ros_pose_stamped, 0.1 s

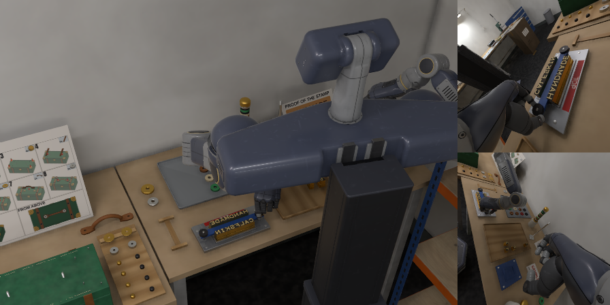R 400 -299 1106, 0 0 -100, 62 78 0, 20, tips 17 22 106, 17 71 107, 6 44 75, -10 40 66, -22 39 60. L 344 62 842, -5 3 -100, 89 -45 -6, 11, tips 20 -29 124, 15 -66 126, 7 -45 63, -10 -43 56, -22 -41 51. Base. Camera -804 438 2147, 73 -17 -66, -23 -97 0
right_pose: {position: {x: 0.3998, y: -0.2986, z: 1.1057}, orientation: {x: -0.330, y: -0.944, z: -0.002, w: 0.001}}
right_gripper: {position: 0.0204}
right_thumb: {thumb_x: 0.0170, thumb_y: 0.0222, thumb_z: 0.1061}
right_index: {index_x: 0.0169, index_y: 0.0714, index_z: 0.1071}
right_middle: {middle_x: 0.0062, middle_y: 0.0438, middle_z: 0.0745}
right_ring: {ring_x: -0.0101, ring_y: 0.0402, ring_z: 0.0661}
right_little: {little_x: -0.0215, little_y: 0.0392, little_z: 0.0596}
left_pose: {position: {x: 0.3439, y: 0.0621, z: 0.8424}, orientation: {x: -0.851, y: -0.525, z: 0.016, w: 0.026}}
left_gripper: {position: 0.0112}
left_thumb: {thumb_x: 0.0195, thumb_y: -0.0289, thumb_z: 0.1242}
left_index: {index_x: 0.0148, index_y: -0.0657, index_z: 0.1262}
left_middle: {middle_x: 0.0069, middle_y: -0.0446, middle_z: 0.0627}
left_ring: {ring_x: -0.0101, ring_y: -0.0432, ring_z: 0.0556}
left_little: {little_x: -0.0217, little_y: -0.0415, little_z: 0.0509}
base: {forward: 0.0000, left: 0.0000, turn_left: 0.000}

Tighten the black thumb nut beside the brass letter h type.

right_pose: {position: {x: 0.4000, y: -0.2983, z: 1.1057}, orientation: {x: -0.330, y: -0.944, z: -0.002, w: 0.001}}
right_thumb: {thumb_x: 0.0171, thumb_y: 0.0227, thumb_z: 0.1060}
right_middle: {middle_x: 0.0062, middle_y: 0.0438, middle_z: 0.0749}
right_ring: {ring_x: -0.0101, ring_y: 0.0404, ring_z: 0.0668}
right_little: {little_x: -0.0213, little_y: 0.0392, little_z: 0.0595}
left_pose: {position: {x: 0.3438, y: 0.0622, z: 0.8419}, orientation: {x: -0.852, y: -0.522, z: 0.017, w: 0.027}}
left_gripper: {position: 0.0144}
left_thumb: {thumb_x: 0.0185, thumb_y: -0.0259, thumb_z: 0.1242}
left_index: {index_x: 0.0148, index_y: -0.0687, index_z: 0.1262}
left_ring: {ring_x: -0.0102, ring_y: -0.0436, ring_z: 0.0553}
left_little: {little_x: -0.0213, little_y: -0.0414, little_z: 0.0510}
